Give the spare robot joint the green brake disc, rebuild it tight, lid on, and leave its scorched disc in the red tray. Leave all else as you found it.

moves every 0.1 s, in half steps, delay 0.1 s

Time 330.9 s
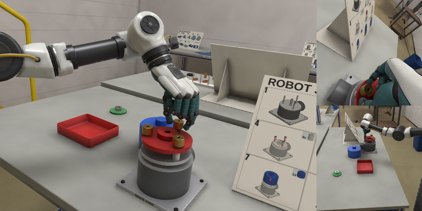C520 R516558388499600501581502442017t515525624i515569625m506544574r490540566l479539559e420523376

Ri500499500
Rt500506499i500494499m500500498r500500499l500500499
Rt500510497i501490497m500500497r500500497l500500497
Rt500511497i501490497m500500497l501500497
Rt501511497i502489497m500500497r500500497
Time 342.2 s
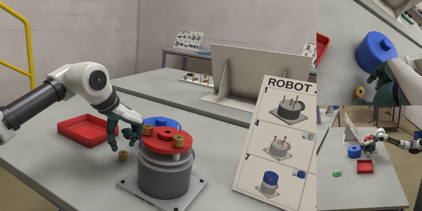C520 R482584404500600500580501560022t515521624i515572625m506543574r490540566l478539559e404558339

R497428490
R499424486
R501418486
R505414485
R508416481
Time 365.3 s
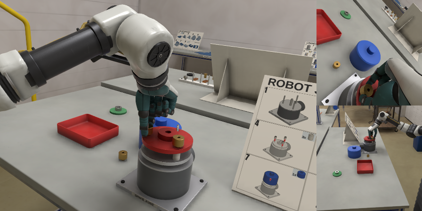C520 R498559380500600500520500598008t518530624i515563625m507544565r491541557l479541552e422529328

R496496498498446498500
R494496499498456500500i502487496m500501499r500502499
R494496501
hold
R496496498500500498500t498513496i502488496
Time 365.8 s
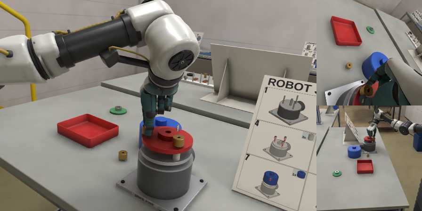C520 R497559380500600500486500599010t517529624i515562625m507545562r490543556l478542551e427520347

hold
hold
Rt498510497i502490497
Rt499504499i501496499
Rt500499500i500501500
Rt500497500i499503500
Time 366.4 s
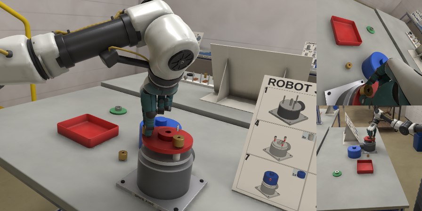C520 R497559380500600500486500599010t517529624i516562625m507545562r490543556l478542551e427520347

R494496499t500495500i500505500
Ri500504500
Rt500498500i500503500m500499502r500499502l500499501
Rt499499500i500502500m500498507r500498504l501498503
Ri500502500m500498507r500496505l500498506
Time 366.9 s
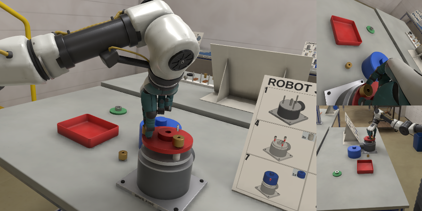C520 R498559380500600500486500599018t517524624i515568625m507545563r490543556l478542551e427520346

Rm500499507r500498506l500500504
R496496498500502500500t499500500m499500505r500500504l500500502
R498496498500518500500t499500500m499501504r500501503l500500502
R496494498500536500500m500500502r500500502
R494496497500548500500m500500502r500500502
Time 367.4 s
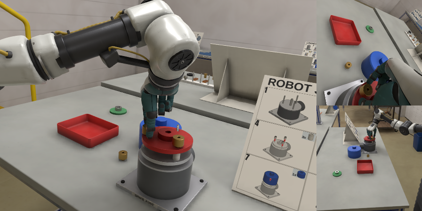C520 R498559380500600500490500599018t516523624i516570625m506543573r490541563l478540557e426521345

R494494497500552500500m500500501r500500502l501500501
R494496499500564500500l501500501
R494496501500578500500
R494498501502586500500l500499501
R496496502504586500500
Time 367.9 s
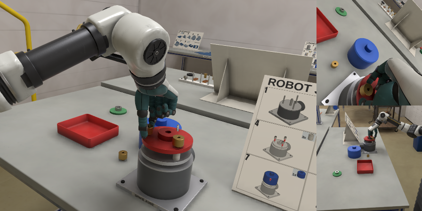C520 R498559379500600498540501592018t515523624i516570625m506543574r490541566l479540559e421530324

R496496502502576500500
R496496502502546500500
hold
R498496500
hold
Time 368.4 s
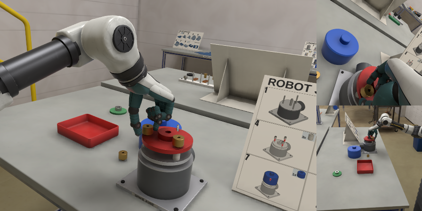C520 R498559380500600500579500562018t515523624i516570625m506543574r490541566l478539560e417532317

Rt500503500i500498500
Rt500505500i500496500
hold
Rt499504500i499496500
Rt500501500i500496500
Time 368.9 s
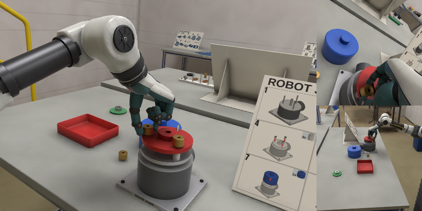C520 R498559380500600500579500562013t515527624i516567625m506543574r490541566l478539560e417532317

Rt500503499i500497499
Rt501508498i501494498m500500498r500500498l501501498
Rt501513496i502489496m500500497r500500497
Rm500500497l501500497
Rt501513496i501489497m500500497r500500497l500500498
Rt501513497m500500497r500500497l500500498
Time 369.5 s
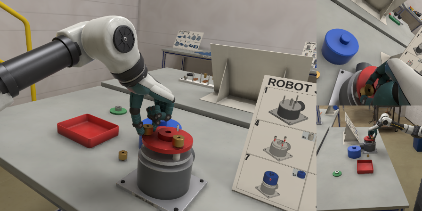C520 R498559380500600500579500562009t515529624i516563624m506543571r490540563l479539557e417532317

Rm500500497l500500498
R498494500500498498500m500500497r500500497l501501498
R498496500500472500500m500500497l500501498
R498496498498440500500
R500496498498420500500m500500497r500501497l500500498
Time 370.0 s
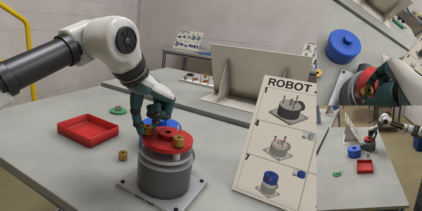C520 R498559380500600500571500571009t516530624i515563625m506543566r490540559l479540554e417532317

R500496498500414500500
R498494500500416500500
R496494500500426500500t498511497m500501498r499501499l500501499
R496496500500438500500
R496496498500446500500
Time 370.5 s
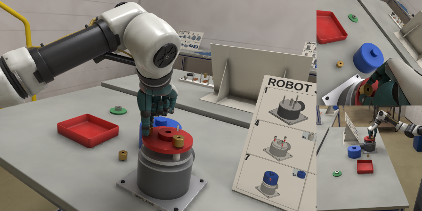C520 R498559379500600500511500599008t518531624i515564625m506544563r490542557l479541552e423528332

R494494501500456500500t497511496m500501500r500501499
R492494501500472500500
hold
hold
hold
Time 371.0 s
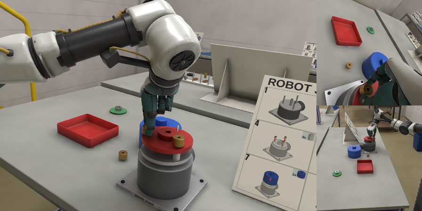C520 R498559379500600501485499599009t517530624i515563625m506545563r490543556l478541551e427519347

Rt498507498i501493498
Rt500501500i500499500
Rt500498500i500502500
Rt500496500i500504500
hold
Ri500502500
Rt500498500i500501500m500499504r500500503l500499502
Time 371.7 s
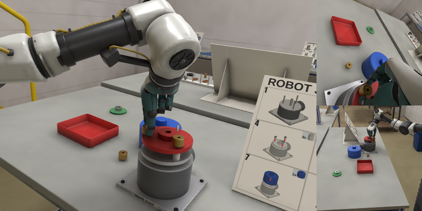C520 R498559380500600500485500599015t516526624i515567625m506545563r490543556l478541551e427519347

Rt499498500i500502500m500498507r500499504l500498505
Rm500498507r500498507
Rm500498504
R494496499500508498500m500499503r500500503l501500502
R496496498500526498500m500500502r500500502
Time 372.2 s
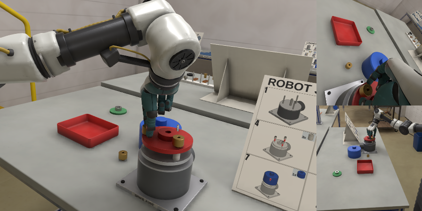C520 R498559380500600500486500599017t516524624i515570625m506542570r490541563l478539556e427519347

R494496497500542500500m500500502r500500502l501500502
R494496499500550500500m500501502r500500502l500500502
R494496501500556500500r500500502
R496496500500570500500l500500501
R496496500502580500500m500501501
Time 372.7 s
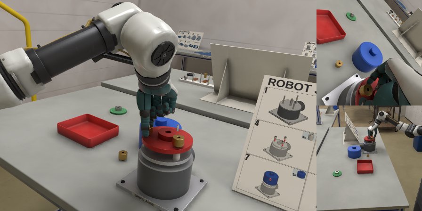C520 R498559379500600499525501597017t516524624i515570625m507543573r490541566l478539559e423529331

R494496501502586500500
R494496503502588500500
R496496502502564500500
R496496502502532500500
R498498500
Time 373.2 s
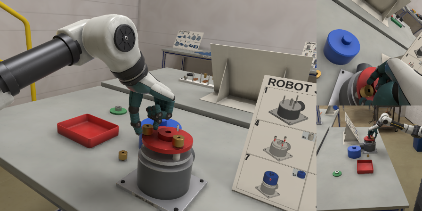C520 R498558380500600500578500563018t516524624i515570625m507543574r490541566l479539559e417532317

hold
hold
Rt500503501i500497501
hold
Rt500504500i500496500
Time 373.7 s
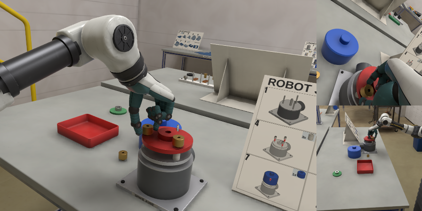C520 R498559380500600500579500562016t516525624i515569626m507544574r490541566l479539559e417533317

Rt499501500
Rt500506499i501493499r500500499
Rt500511497i501490497m500500497r500500497l500500498
Rt501515496i502486496l501500497
Rm500500497r500500497
Rt501514496m500500497r500500497l501501498
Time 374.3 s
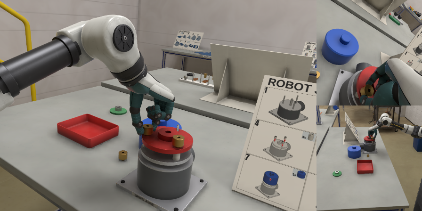C520 R498559380500600500579500562010t515529624i516563625m507544572r490541564l479539557e417533317

Rm500500497l501500498
Rm500500497r500500497l500500498
hold
R498494500500490500500m500500497r500500497l500500498
R498496500500460500500
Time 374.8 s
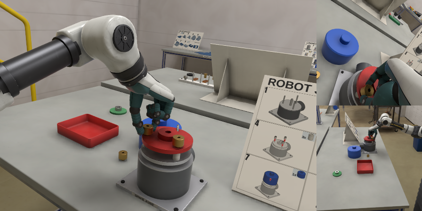C520 R498559380500600500579500562009t515529624i516563625m507544568r490541560l479540554e417533317

R498496498500430500500
R498496498500416500500m500501497r500501498l500501498
R498498498500412500500
R496498500500420500500
R496498500500432500500t498512497r499501499l500501499
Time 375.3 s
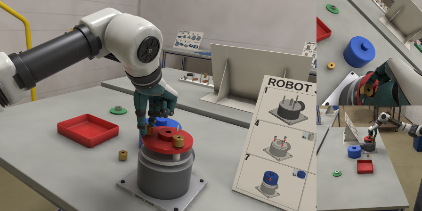C520 R498559379500600499536501593009t517530624i516563625m507545563r490541557l479540552e421530325

R496498500500442500500
R496498500500448500500
R492496501498462500500
R492496501498480500500
hold
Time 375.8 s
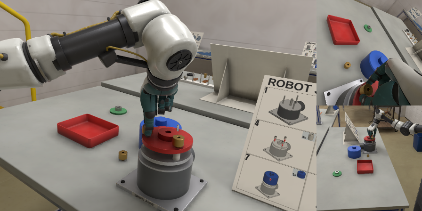C520 R497559379500600500488500599009t517530624i516563625m507545563r490542556l478541551e427521345

hold
Rt499511497i502489497r500501500
Rt500504499i501495499
Rt500499500i500501500r500499500
Rt500497500i500503500r500499500
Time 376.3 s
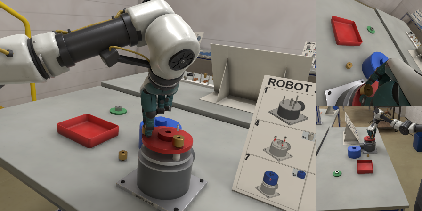C520 R497559379500600500486500599010t517529624i516563625m507545563r490543556l478541551e427520347

Rt500496500i500505500
hold
Rt500497500m500500502r500500501l500499501
Rt499498500i499501500m500499506r500498503l500499503
Ri499501500r500499506l501498506
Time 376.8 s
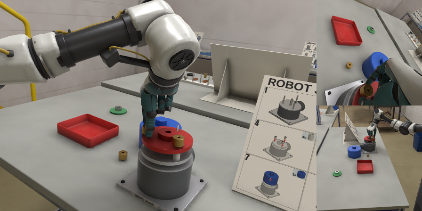C520 R497559380500600500486500599017t516525624i516569625m507545564r490541557l478541551e427520347

Rm499500506r500499504
R494496499500502498500m499500506r500500503
R496496498500518498500m500500502r500500502l500500502
R496496498500538500500m500500502r500500502l500500502
R494496499500550500500m500500502r500500502
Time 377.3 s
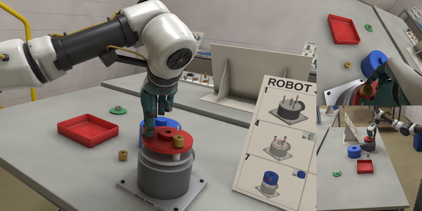C520 R498559380501600499493501600018t516524624i515570625m506544572r490540563l479539557e426522344

R494496499502554500500r500500502l500500502
R494496499502566500500r500500502
R496496500502578500500
R494496503502586500500r500500501
R496494502502588500500
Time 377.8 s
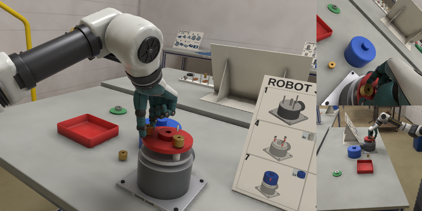C520 R498559379500600499547501588018t516524624i515570625m506543574r490540566l478539559e420530323

R496494502502572500500
R498496502502540500500
R498498500
R498496500500502500500
hold
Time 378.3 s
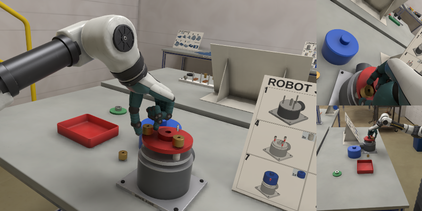C520 R498559380500600500578500562018t516524624i515570625m506543574r490540566l478539559e417532317

R496496500
Rt499505500i500496500
hold
Ri500496500
Rt500501500
Rt500504499i500497499
Rt501509498i501492498m500500497r500500498l501500498
